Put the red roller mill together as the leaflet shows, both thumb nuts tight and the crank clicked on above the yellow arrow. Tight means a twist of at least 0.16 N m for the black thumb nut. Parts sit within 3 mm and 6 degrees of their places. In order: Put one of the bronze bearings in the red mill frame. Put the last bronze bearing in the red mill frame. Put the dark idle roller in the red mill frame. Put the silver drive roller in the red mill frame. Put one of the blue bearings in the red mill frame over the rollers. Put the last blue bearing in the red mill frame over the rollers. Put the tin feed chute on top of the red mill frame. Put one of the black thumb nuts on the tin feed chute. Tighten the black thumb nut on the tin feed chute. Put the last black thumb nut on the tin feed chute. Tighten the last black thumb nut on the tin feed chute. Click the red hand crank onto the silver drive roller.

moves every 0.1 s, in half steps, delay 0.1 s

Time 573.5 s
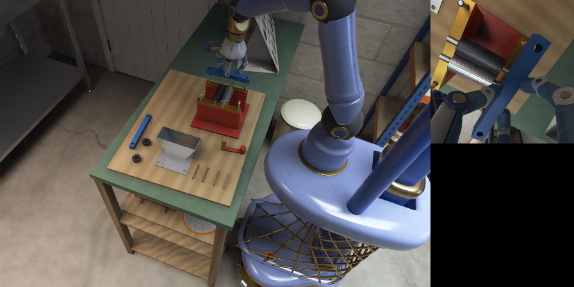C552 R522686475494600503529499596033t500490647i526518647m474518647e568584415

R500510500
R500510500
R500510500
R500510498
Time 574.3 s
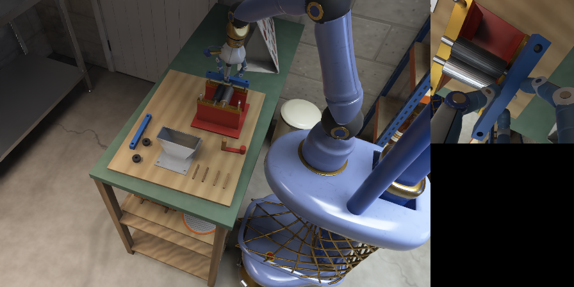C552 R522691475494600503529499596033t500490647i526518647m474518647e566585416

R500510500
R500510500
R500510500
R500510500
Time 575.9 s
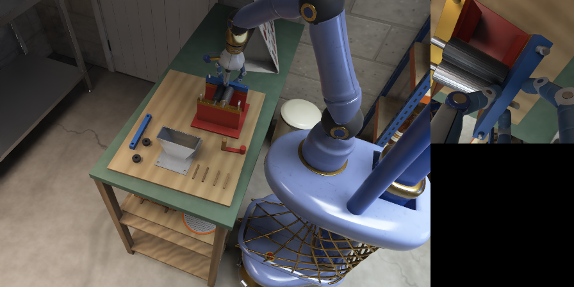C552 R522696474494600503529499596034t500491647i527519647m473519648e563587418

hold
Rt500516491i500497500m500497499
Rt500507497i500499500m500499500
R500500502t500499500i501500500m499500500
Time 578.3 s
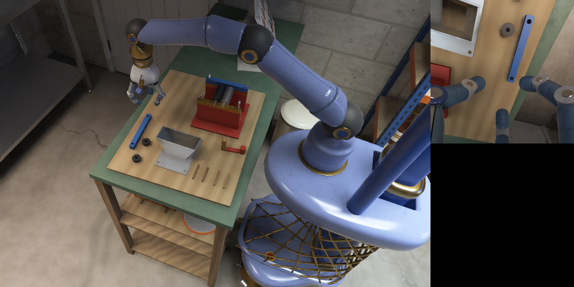C552 R451693443500600502412499547049t500468646i528516647m472516646e530615417

R453588479498464500500
R478576492500480502500
R494548499
R498524500498498502500
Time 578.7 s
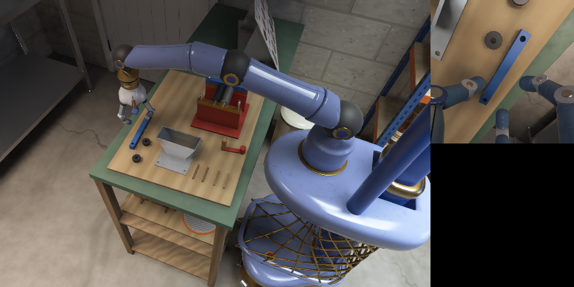C552 R443710439500600501403500526049t500468646i528516647m472516646e520635418

R498510502
hold
hold
hold
hold
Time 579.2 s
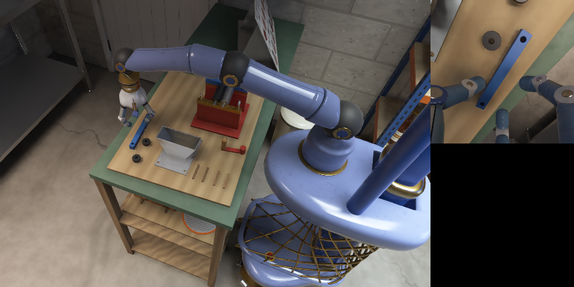C552 R442712439500600500403500525049t500468646i528516647m472516646e520636418

R502516500
R502534500502500500500
R500546500
R498548500
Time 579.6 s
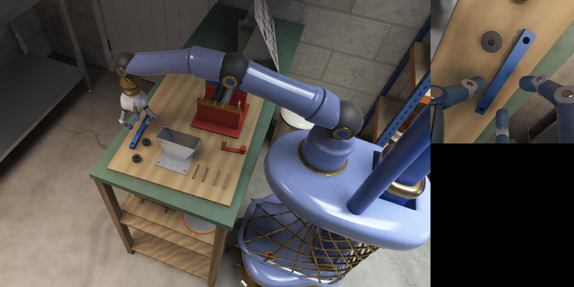C552 R442717439500600501403500526049t500468646i528516647m472516646e519637418

R500542500
R500530500
R502520500
R500510500
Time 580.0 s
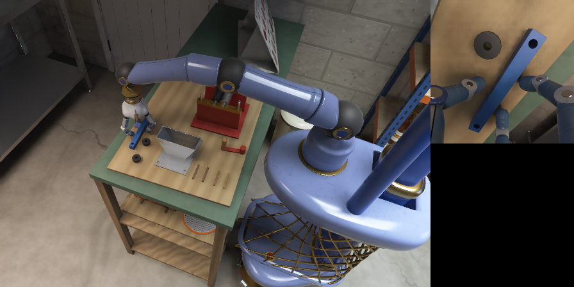C552 R442725439500600501403500526049t500468646i528516647m472516646e518641418

R500504500
hold
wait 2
Rt500508503i498499500m502499500
Rt500515499
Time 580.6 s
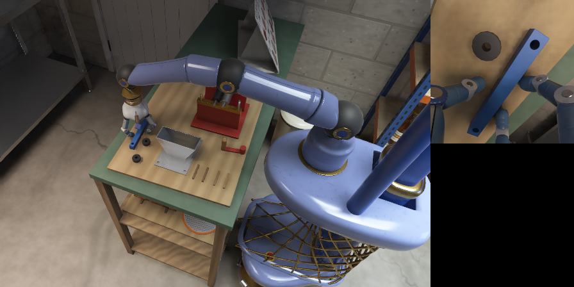C552 R442726439500600501403500526049t500468646i528516647m472516646e518642418

Rt500517497
Rt500520494
Rt500518494
Rt500516495
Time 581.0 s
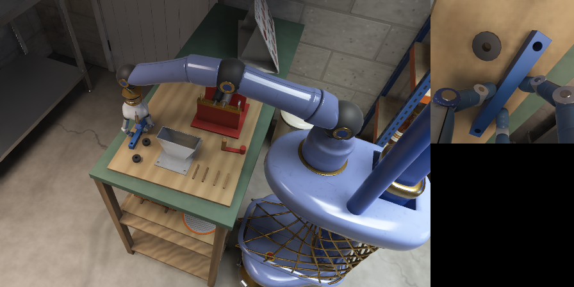C552 R442726439500600501403500526035t500485645i526516647m474516646e518642418

Rt500515495i499495499m500496500
Rt500515495i499491499m500492500
Rt500516493i499486498m500487499
Rt500516492i497484497m501485498
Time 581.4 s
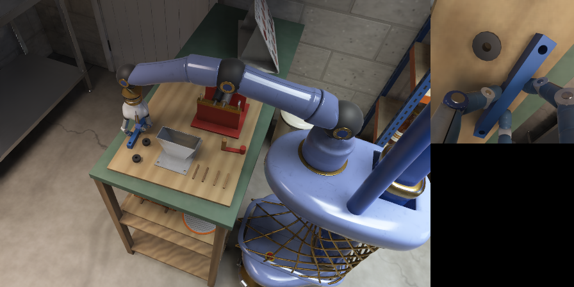C552 R442726439500600501403500526034t500491645i527520647m474520647e518642418

Ri495483496m503484497
hold
R500500500
R500496500
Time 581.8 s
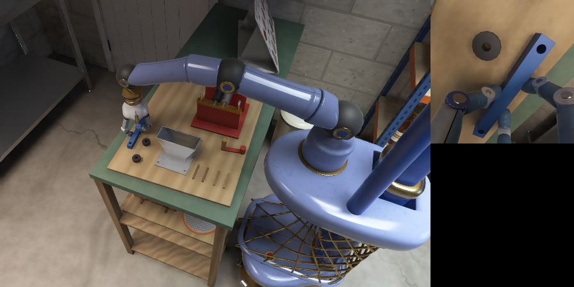C552 R442726439500600501403500526033t500490647i526519647m474519647e518642418

R500486500
R502464500500496500500
R504442501500490500500
R509416502500478500500
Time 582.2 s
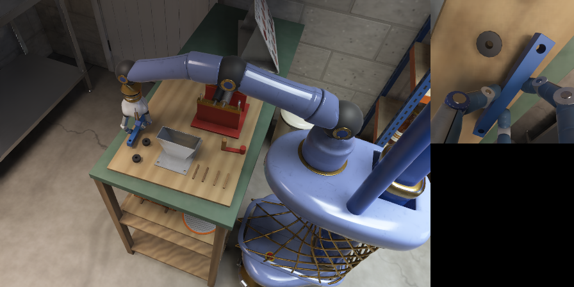C552 R443721439500600501403500523033t500490647i526518647m474518647e519640418

R515392503500466500500
R529384504500454500500
R542384505500446498500
R564392511500440498500
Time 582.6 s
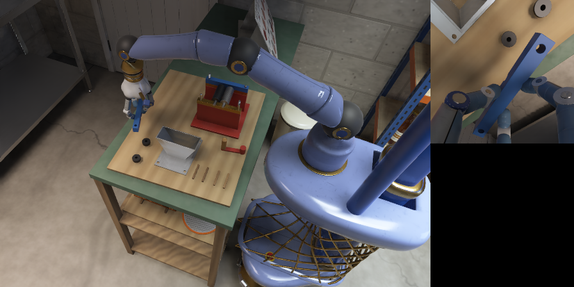C552 R447698440499600501400499495033t500490647i526518647m474518647e524625418

R583408515500436498500
R603430521500434498500
R613452523500432498500
R622474525499432496500
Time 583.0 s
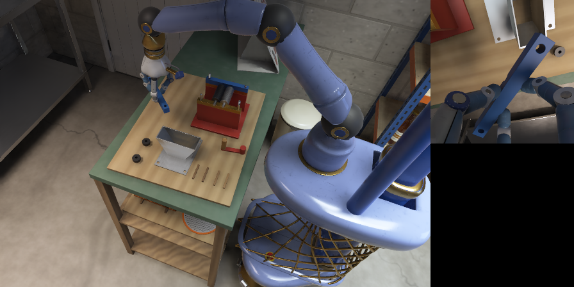C552 R466680443498600501414499449033t500490647i526518647m474518647e540603420

R626488524499434496500
R626496524500438498500
R626498524500442498500
R619502522501452496500
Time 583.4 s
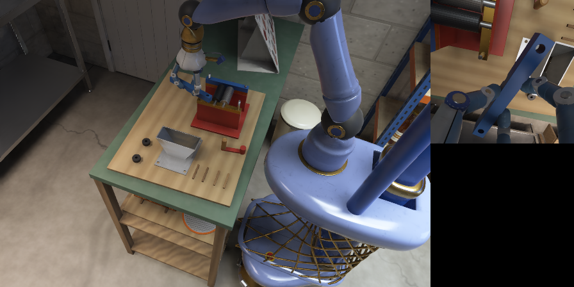C552 R493678448498600500447499415033t500490647i526518647m474518647e562588420

R607506520501462496500
R579512516500474498500
R552516511500486498500
R526518507500494498500
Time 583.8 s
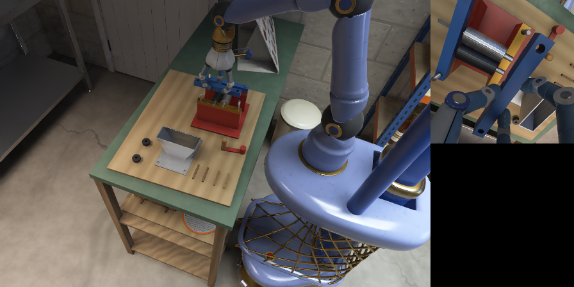C552 R512679452498600501469500405033t500490647i526518647m474518647e577581416

R509516502
R500514500500500498500
R498512500
hold
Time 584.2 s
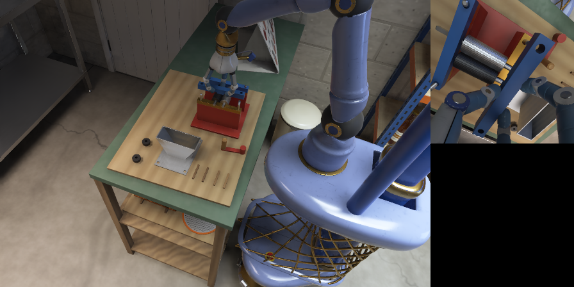C552 R515683452500600500472500404033t500490647i526518647m474518647e577581416

hold
hold
R500500500
R500504500502500500500
R500506498
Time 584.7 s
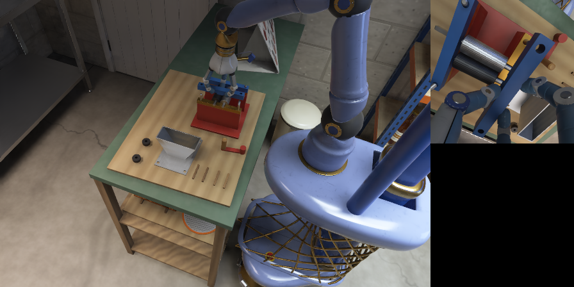C552 R515684453500600500472500404033t500490647i526518647m474518647e577582417

R500506498502500502500
R500506500
R500508500
R500510500
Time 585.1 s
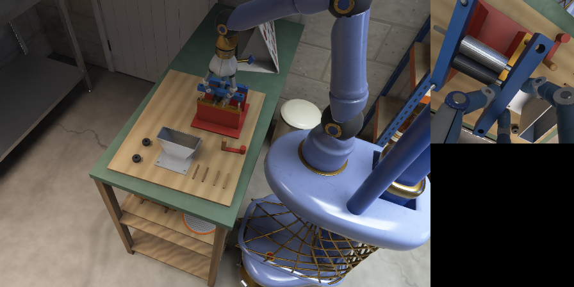C552 R515685452499600502472502404033t500490647i526518647m474518647e576582417

R500510500
R500508500
R500510500
R500510500
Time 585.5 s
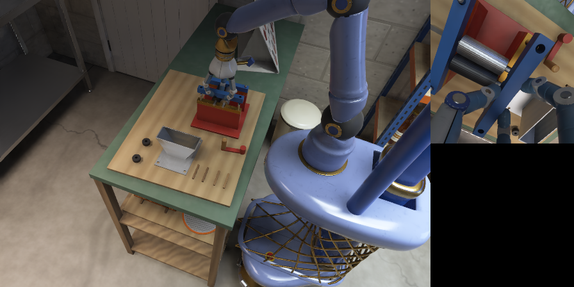C552 R515688452499600502472502404033t500490647i526518647m474518647e575582417

R500510500
R500510500
R500510500
R500508500
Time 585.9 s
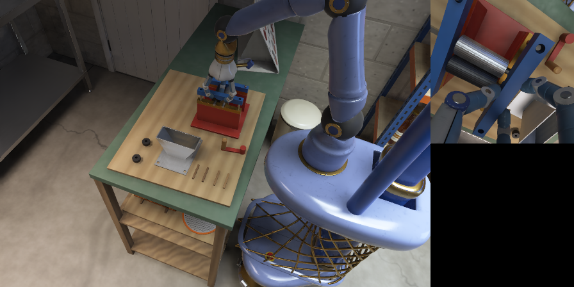C552 R514690452499600502471502404033t500490647i526518647m474518647e574583418

R502508500
R502510500
R500510500
R498510500
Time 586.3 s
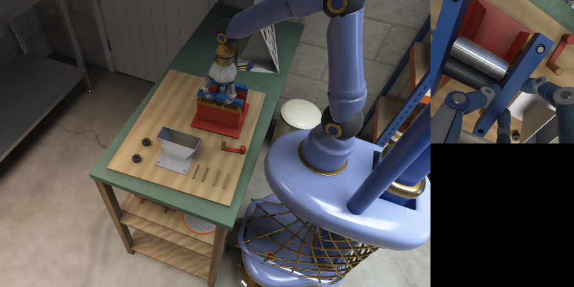C552 R515692452499600502471502404033t500490647i526518647m474518647e574583419

R498510500
R500508500
R502508500
R502510500
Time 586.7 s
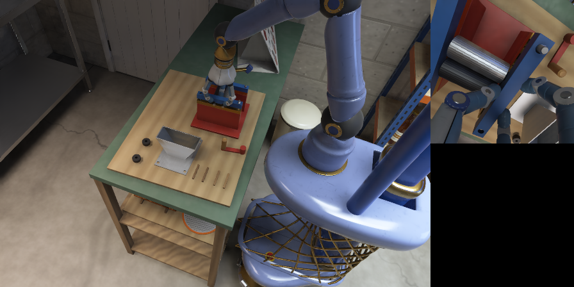C552 R514695452499600502472502404033t500490647i526518647m474518647e572584420

R500510500
R500506500
R500500500
Ri501495500m500495499
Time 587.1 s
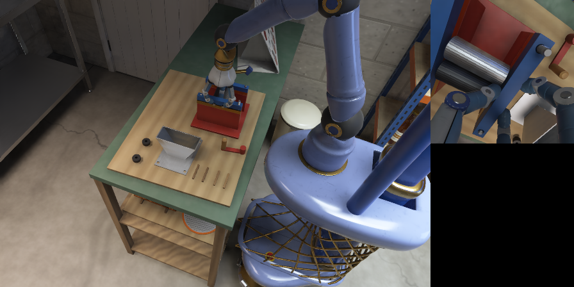C552 R514696452499600502472502404033t500490647i526518647m474518647e572584420

Ri501493499m500492498
Ri501490499m500489497
Ri500486498m500486496
Ri498485497m502485496
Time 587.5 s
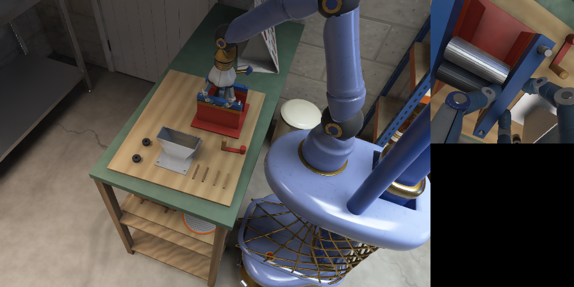C552 R514696452499600502471502404034t500491647i526519647m474519647e572584420

Ri497484497m503484497
R500498500i500496500m500496501
R500500498t500508496i500498500m500498500
R500500498t500499500i501500500m500500499
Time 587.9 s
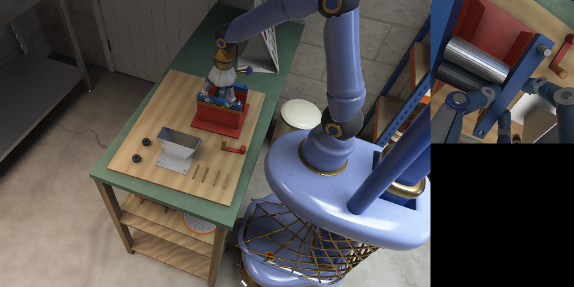C552 R514696452499600502471502404034t500491647i526520647m474519647e572584420

R499500496m499499499
R499498496t500498500i502500500m498500500
R499496496t500499500i503501500m497501500
R499492496t500498499i504502500m496502500
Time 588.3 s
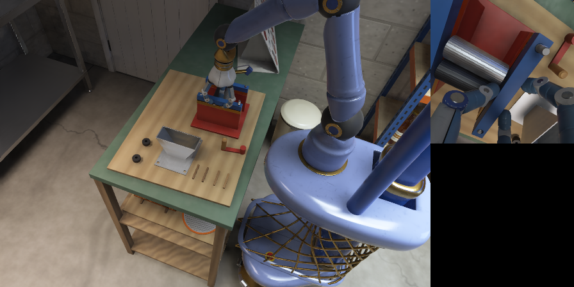C552 R514696452499600502471502404037t500487648i527520647m473520646e572584420

R500482498t500487498i508503499m491503500
R500466498t500479497i512504499m487505500
R489458488t500473498i515506499m483507500
R471460469500502500500t500475500i516507500m482508500
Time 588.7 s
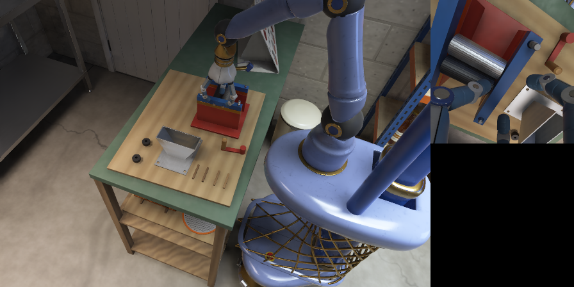C552 R514691451499600502471502404062t500471646i537523647m463523646e574583418

R445470444t500480501i517508500m483509500
R424482422500502498500t500482501i517509500m483509500
R413492408498502498500t500484500i515508500m485509500
R412500404496504501500t500489500i509505500m491505500
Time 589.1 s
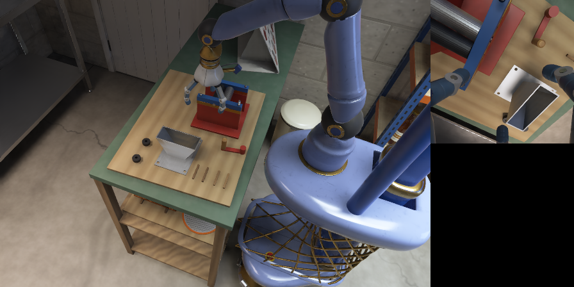C552 R501685437500600502470502405110t500444647i557533647m441534647e571583415

R414508406i503501500m497501500
R418518411498502502500i498499500m502499500
R434532430498502500500i497498500m503498500
R458544456i496498500m504498500
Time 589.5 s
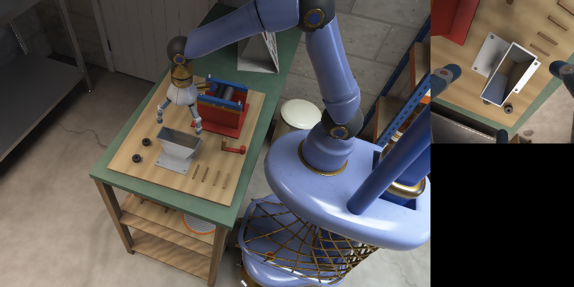C552 R483688418500600501468501405122t500436647i561535647m437537647e558589413

R481540479i496498500m504498500
R495526495i496498500m504498500
R500512500m504498500
Rm504498500
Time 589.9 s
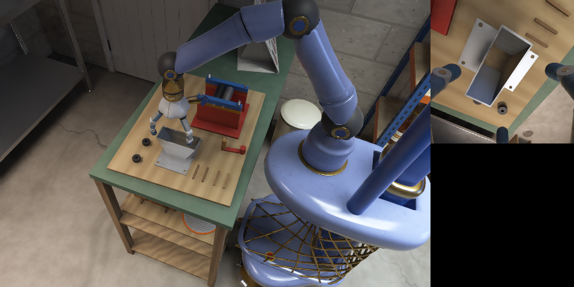C552 R479695414500600500468500405116t500436647i557533647m441534647e550593413

hold
hold
R500502502
R500522502
R500542502500502502500
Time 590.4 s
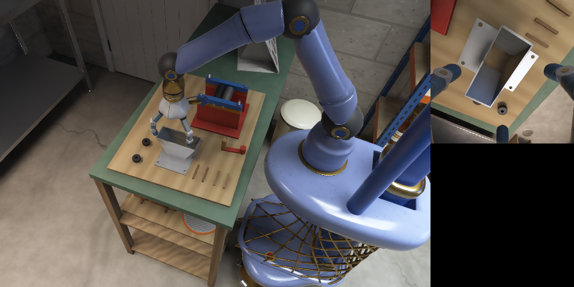C552 R479695414500600500468500405113t500436647i556532647m444533647e550593413

R500554500
R502560500
R502552500
R502542500
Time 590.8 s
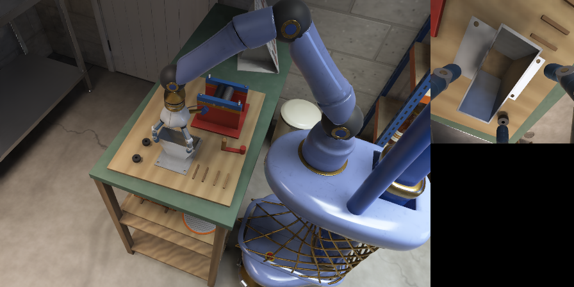C552 R479706414499600500467500406113t500436647i556532647m444533647e546597414

R500526502
R500512502
hold
R500500500
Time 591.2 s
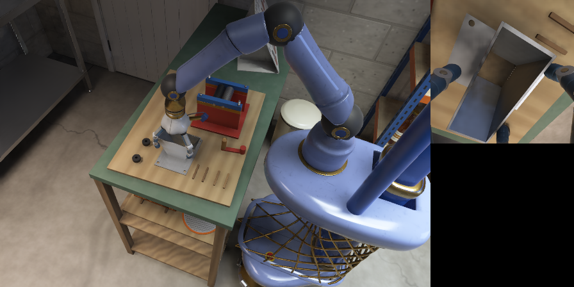C552 R479713414499600500467500406113t500436647i556532647m444533647e543599414

hold
R500500500
Rt500510500i491495500m509495500
Rt500523501i484491501m516490501
Rt500523500i484491500m516490500
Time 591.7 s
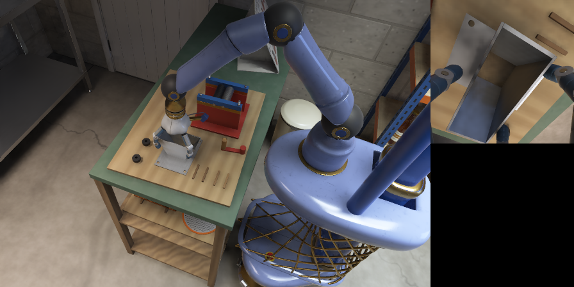C552 R479713414499600500467500406103t500441647i552530647m448530647e543599414

Rt500521499i485491500m514492500
Rt500522496i487492499m513492499
Rt500523496i487490499m513490499
Rt500525494i488488497m511489498
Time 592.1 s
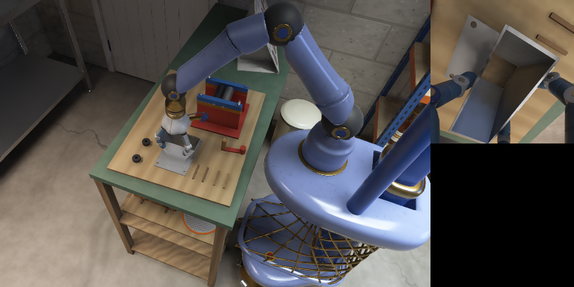C552 R479713414499600500467500406074t500457648i538526647m462526647e543599414

Rt500525493m509489498
Rt500525493i492487498m507488499
Rt500525493i493487498m506488499
Rt500525493i494487499
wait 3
R500496500
R500486500
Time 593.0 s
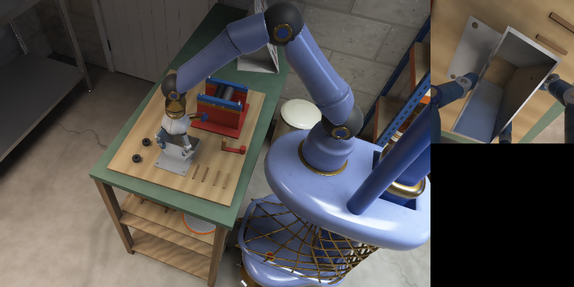C552 R479713414499600500467500406072t500459648i537527648m463527648e543599414

R500462500500504500500
R502436502500512500500
R505410505500528500500
R508388510498542500500
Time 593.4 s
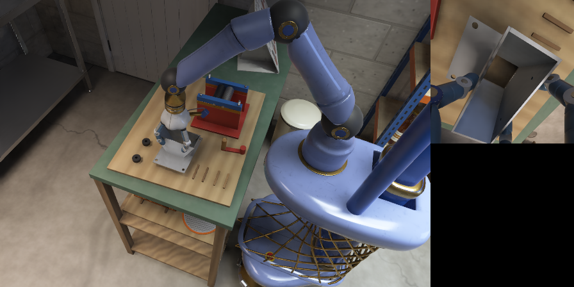C552 R479705414499600500463500407073t500459648i537527648m463528648e547596414

R517376521498554498500
R526376535500564498500
R540390553500572498500
R554408570500576498500
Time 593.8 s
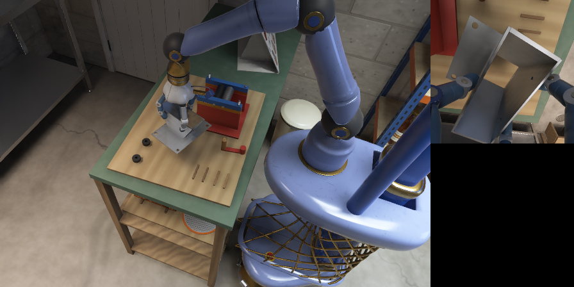C552 R483680419499600500430499428073t500460648i537528648m463528648e559588411

R564436589500576500500
R572462599500576500500
R578484604500574498500
R579496604500568498500
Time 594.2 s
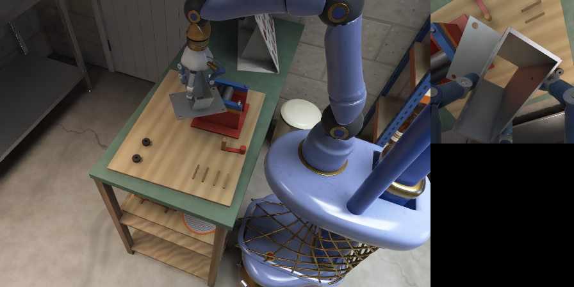C552 R494667434498600500405498470072t500460648i537528648m463528648e571582411

R577502600500558498500
R571504591502546498500
R551510567502530498500
R532514542502516500500
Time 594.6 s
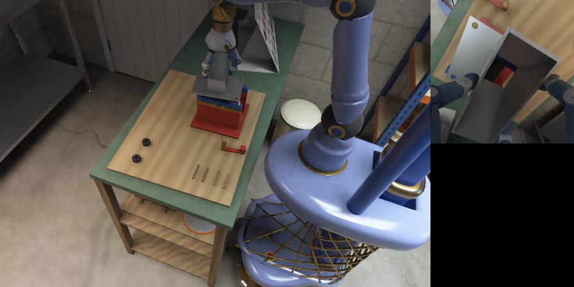C552 R513666458499600500402499521072t500460648i537528648m463528648e577581413

R515516521502508500500
R503514505
R500512500
R500510500
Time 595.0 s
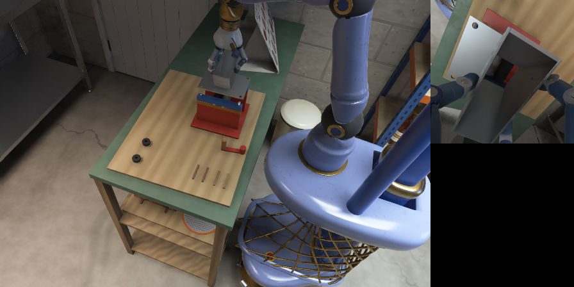C552 R517670464499600501404499529072t500460648i537528648m463528648e577581415

hold
hold
hold
R500500498
R498504498
